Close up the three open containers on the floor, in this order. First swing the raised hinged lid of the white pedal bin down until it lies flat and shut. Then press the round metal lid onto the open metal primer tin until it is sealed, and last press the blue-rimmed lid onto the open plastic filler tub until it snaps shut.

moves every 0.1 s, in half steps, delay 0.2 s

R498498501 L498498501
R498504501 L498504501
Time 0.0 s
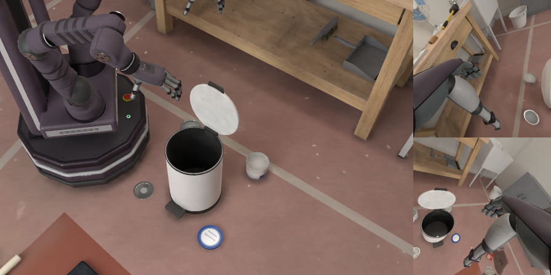C553 R455767494500600500599500513114t515476637i521609641m504609641r487610636l472611618e359749532 L492784617500600500401500486114t515524637i521391641m504391641r487390636l472389618e401758673

R498516501e500518500 L498516501e500518500
R496530502e500534500 L498530501e500534500
R496536502e500542500 L499536503e500542500
R499528503e500534500 L498528501e500534500
R499514503
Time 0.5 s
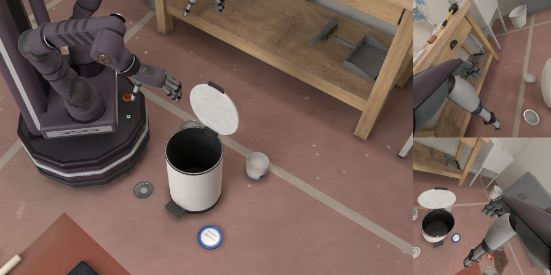C553 R455770494500600500599500513114t515476637i521609641m504609641r487610636l472611618e359751532 L492786617500600500401500486114t515524637i521391641m504391641r487390636l472389618e401760673

hold
hold
hold
L497516493500506500500
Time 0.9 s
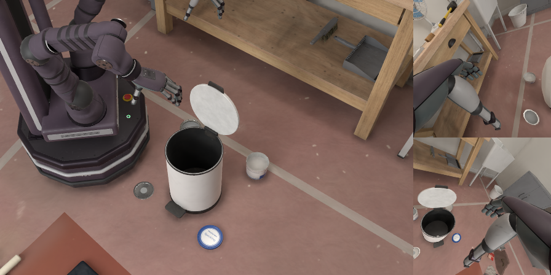C553 R455774495500600500599500513114t515476637i521609641m504609641r487610636l472611618e359755532 L492790617500600500401500486114t515524637i521391641m504391641r487390636l472389618e401764672

L497536482500514500500
L497564467500522500500
L498582453500530500500
L498598444500534500500
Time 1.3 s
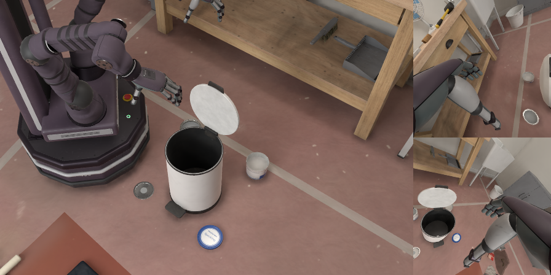C553 R455774495500600500599500513114t515476637i521609641m504609641r487610636l472611618e359755532 L492794616500600500400500491114t515524637i521391641m504391640r487390636l472389618e401764673

L497604441497538499500
L496608439497538499500
L496608439497538499500
L497606441500538500500
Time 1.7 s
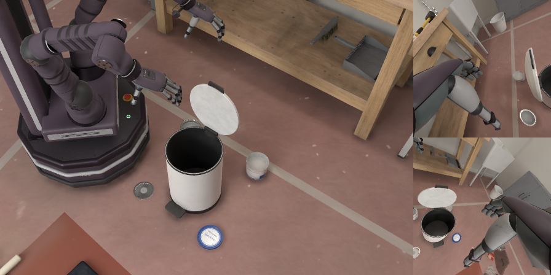C553 R455774495500600500599500513114t515476637i521609641m504609641r487610636l472611618e359755532 L492809607500600500400500510114t515524637i521391641m504391640r487390636l472389618e403766676

L496598445498536501500
L498580453498530501500
L499560466497522499500
L498536479
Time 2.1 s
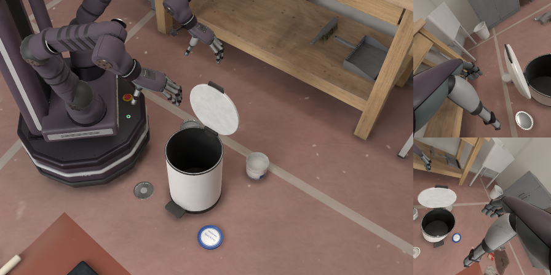C553 R455774495500600500599500513114t515476637i521609641m504609641r487610636l472611618e359755532 L492827597500600500405500531114t515524637i521391641m504391640r487390636l472389618e409771677

hold
L497506497500502500500
hold
hold
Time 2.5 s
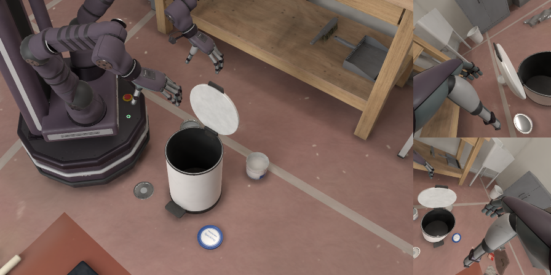C553 R455774495500600500599500513114t515476637i521609641m504609641r487610636l472611618e359755532 L492833593500600500407500538114t515524637i521391641m504391640r487390636l472389618e413774677

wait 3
L499496503
hold
hold
L495518498
L490542491
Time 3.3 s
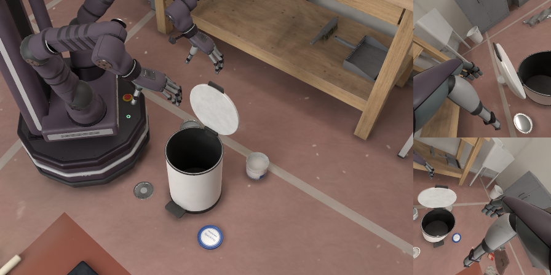C553 R455774495500600500599500513114t515476637i521609641m504609641r487610636l472611618e359755532 L492833593500600500407500538114t515524637i521391641m504391640r487390636l472389618e413774677

L482568477
L472576464
L461562449
L451538436e502490458
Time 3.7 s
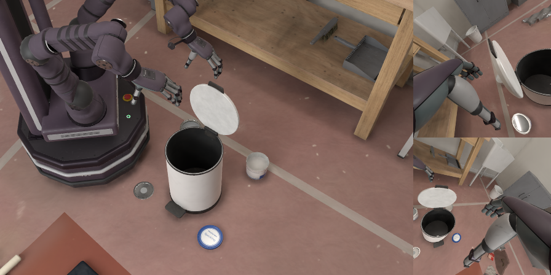C553 R455774495500600500599500513114t515476637i521609641m504609641r487610636l472611618e359755532 L490840591500600500407500538114t515524637i521391641m504391640r487390636l472389618e414775677

L441512423
L436498414
L427496405
L423504396
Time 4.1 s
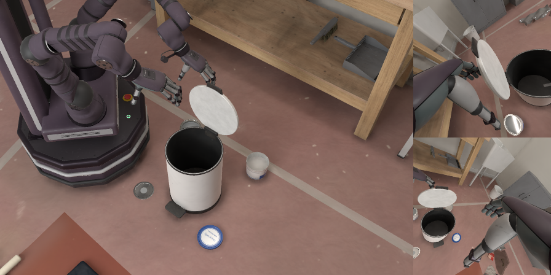C553 R455774495500600500599500513114t515476637i521609641m504609641r487610636l472611618e359755532 L482846581500600500407500538114t515524637i520391641m504391640r487390636l472389618e415774671

L420516393i501500500
L422528392
L421544396
L426558401
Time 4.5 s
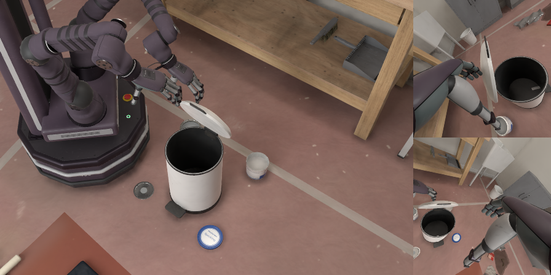C553 R455774494500600500599500513114t515476637i521609641m504609641r487610636l472611618e359755532 L470848564500600500407500538114t515524637i521391641m504391640r487390636l472389618e415772660

L431572408
L436586416
L442598425
L448606433
